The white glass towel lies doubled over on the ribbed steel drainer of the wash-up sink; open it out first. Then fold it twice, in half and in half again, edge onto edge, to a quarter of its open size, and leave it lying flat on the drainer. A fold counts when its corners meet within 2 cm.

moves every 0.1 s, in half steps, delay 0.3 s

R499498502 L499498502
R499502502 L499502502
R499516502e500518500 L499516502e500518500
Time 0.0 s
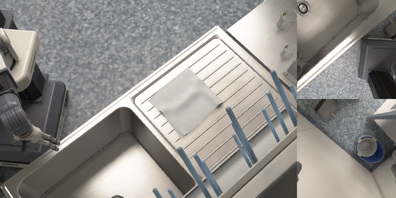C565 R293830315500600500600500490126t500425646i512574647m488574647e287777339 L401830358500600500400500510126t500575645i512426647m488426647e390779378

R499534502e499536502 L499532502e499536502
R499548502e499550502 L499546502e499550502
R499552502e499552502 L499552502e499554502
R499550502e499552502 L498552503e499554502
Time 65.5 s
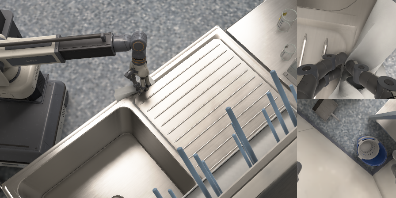C565 R293847315500600500600500490126t500425646i512574647m488574647e287794339 L493873433498592460426526563000t500507646i512493649m488486646e469820458

hold
hold
hold
hold
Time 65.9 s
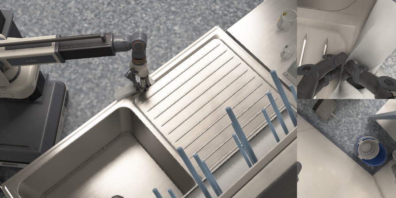C565 R293847315500600500600500490126t500425646i512574647m488574647e287794339 L493873433498592460426526563000t500507646i512493649m488486646e469820458

hold
hold
hold
hold
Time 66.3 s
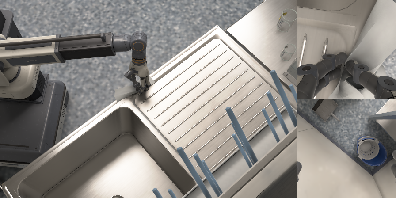C565 R293847315500600500600500490126t500425646i512574647m488574647e287794339 L493873433498592460426526563000t500507646i512493649m488486646e469820458

hold
hold
L505498496
L515498488
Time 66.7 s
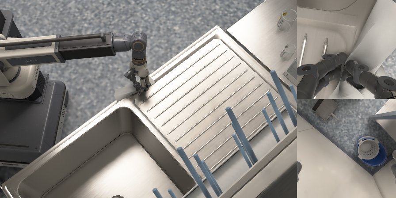C565 R293847315500600500600500490126t500425646i512574647m488574647e287794339 L493873433498592460426526563000t500507646i512493649m488486646e469820458

L529498481499502502500
L539498473497504501500t500490496
L547498468497504498500
L550498468496504495500
L551496469494502491500
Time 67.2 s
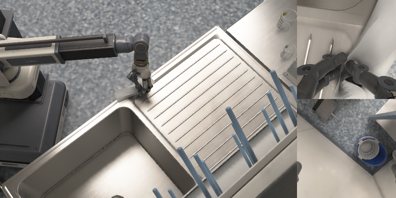C565 R293847315500600500600500490126t500425646i512574647m488574647e287794339 L496873431497592460427525563000t500507646i512493649m488487646e473820456

L550496471493500486500
L549494472492498483500
L549494472490496482500
L550494471489496481500
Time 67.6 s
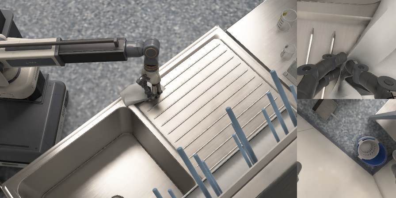C565 R293847315500600500600500490126t500425646i512574647m488574647e287794339 L507873424499590457429529564000t500507646i512493649m488487646e482821452

L548494470490498479500
L547494468489496476500
L545492467488494475500
L545492465488494475500
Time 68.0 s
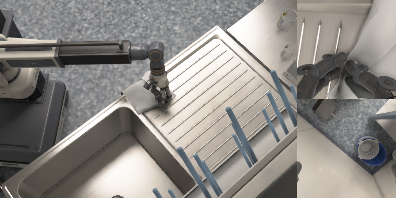C565 R293847315500600500600500490126t500425646i512574647m488574647e287794339 L518873418510587452432542560000t500507646i512493649m488487646e486822450

L543492463488494475500
L541492462488494475500
L541490462486494474500
L542490461489492473500t500491496
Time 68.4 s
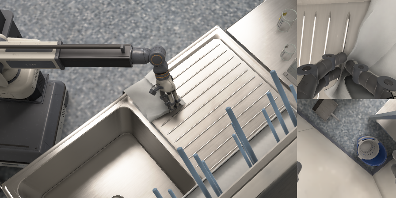C565 R293847315500600500600500490126t500425646i512574647m488574647e287794339 L528872411525580445438557554000t500507646i512493649m488487646e488825447

L541492460491488473500
L538492456496484473500
L535490454497482475500
L535490454500482474500
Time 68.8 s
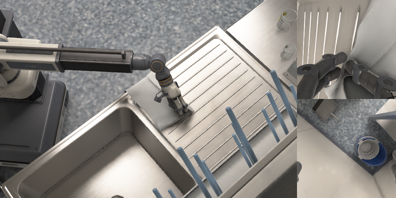C565 R293847315500600500600500490126t500425646i512574647m488574647e287794339 L538870402541569440447571546000t500507646i512493649m488486646e488829442

L535490454500480474500
L534492455502480475500
L529492459501482477500
L521492468500486481500
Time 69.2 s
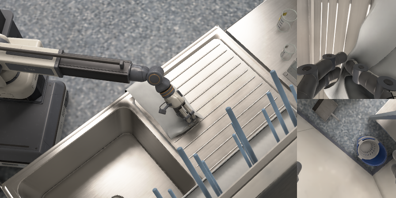C565 R293847315500600500600500490126t500425646i512574647m488574647e287794339 L546869393559559445456581539000t500507646i512493649m488486646e485834432

L513492480502490487500
L507494490500494493500
hold
hold
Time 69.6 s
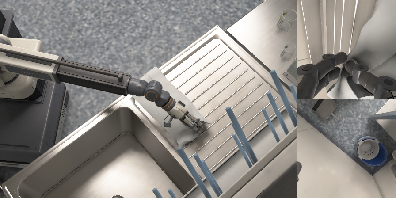C565 R293847315500600500600500490126t500425646i512574647m488574647e287794339 L553868385573550453464586535000t500507646i512493649m488486646e484838420

hold
hold
hold
hold
